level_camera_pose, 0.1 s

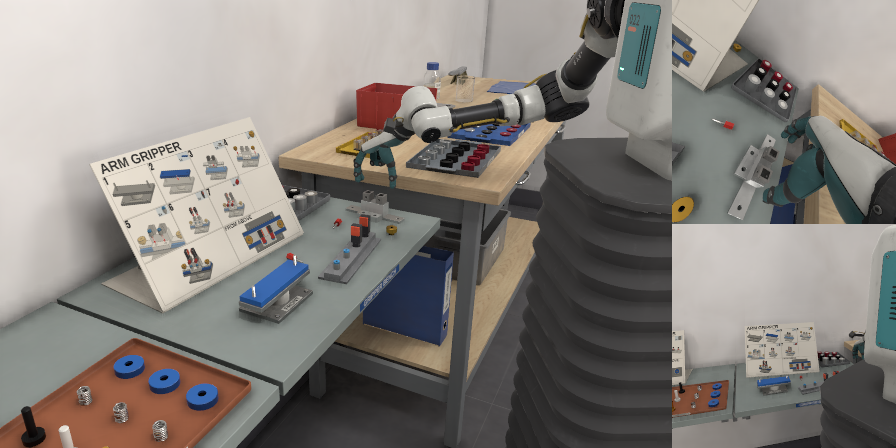R 94 495 1380, 0 100 0, -82 0 58, 81, tips 15 -1 125, 24 94 125, 6 94 125, -10 41 66, -21 39 60. Base. Camera 591, 0 41 91, 100 1 0
R524624595500600500418500558081t500500500i500500500m500500500r500500500l500500500 B500500500

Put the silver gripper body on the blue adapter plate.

R523630595500600500418500558081r500500499
